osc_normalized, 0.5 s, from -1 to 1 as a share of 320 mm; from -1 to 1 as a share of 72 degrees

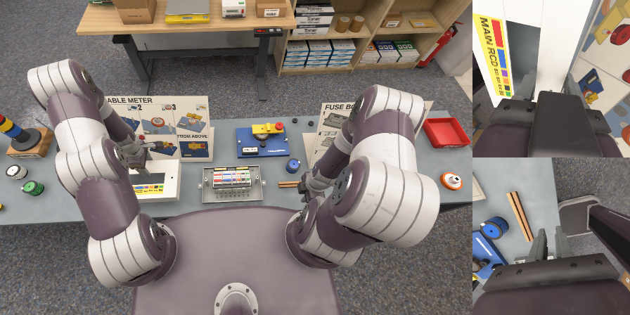R 235 -278 110, 0 0 -100, -100 3 0, 20. L 408 320 105, 0 1 -100, 100 -3 0, 56. Base. Camera 7 -4 902, 46 -4 -89, -8 -100 0

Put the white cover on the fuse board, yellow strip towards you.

[-0.001, 0.000, 0.000, 0.000, 0.000, 0.000, 0.58, -0.012, -0.211, 0.212, 0.000, 0.000, 0.000, 0.01, 0.000, 0.000, 0.000]
